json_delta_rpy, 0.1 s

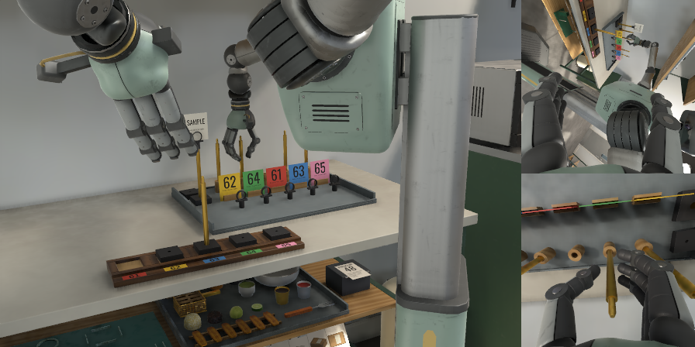R 482 -639 122, 0 0 -100, 74 67 0, 25, tips 0 -21 143, 23 22 146, 0 22 146, -23 22 146. L 205 365 450, 11 -87 -47, 24 -44 87, 126, tips 0 76 145, 23 -74 147, 0 -74 147, -23 -74 147. Base. Camera -110 958 527, 30 -91 -27, -95 -31 -3

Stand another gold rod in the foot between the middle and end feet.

{"right": {"grip": 0.23}}
